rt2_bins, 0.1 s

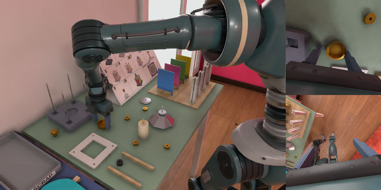R 357 -215 383, 0 0 -100, 0 -100 0, 110. L 261 562 8, 0 0 -100, -72 -69 0, 66. Base. Camera -458 493 614, 82 -12 -55, -15 -99 0

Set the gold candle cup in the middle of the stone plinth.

0 128 128 128 128 128 128 0 127 126 128 128 128 128 103 128 128 128
